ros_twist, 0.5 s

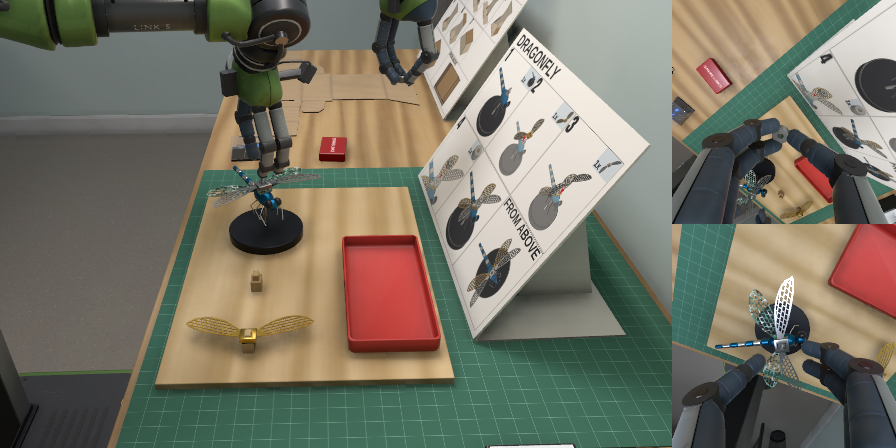R 495 -41 142, 0 0 -100, 48 -88 0, 39, tips 0 -29 145, 12 27 146, -12 27 146. L 712 102 209, 0 0 -100, 73 -69 0, 5, tips 0 11 144, 12 -13 145, -12 -9 145. Base. Camera 569 -835 544, 3 84 -54, 100 -4 0

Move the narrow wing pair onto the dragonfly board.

right_twist: {linear: {x: -0.001, y: 0.001, z: 0.000}, angular: {x: 0.00, y: 0.00, z: 0.00}}
right_gripper: {position: 0.039}
right_thumb: {thumb_x: 0.000, thumb_y: 0.000, thumb_z: 0.000}
right_index: {index_x: 0.000, index_y: 0.000, index_z: 0.000}
right_middle: {middle_x: 0.000, middle_y: 0.000, middle_z: 0.000}
left_twist: {linear: {x: 0.000, y: 0.000, z: 0.001}, angular: {x: 0.00, y: 0.00, z: 0.00}}
left_gripper: {position: 0.000}
left_thumb: {thumb_x: 0.000, thumb_y: 0.000, thumb_z: 0.000}
left_index: {index_x: 0.000, index_y: 0.000, index_z: 0.000}
left_middle: {middle_x: 0.000, middle_y: 0.000, middle_z: 0.000}
cmd_vel: {linear: {x: 0.000, y: 0.000}, angular: {z: 0.000}}
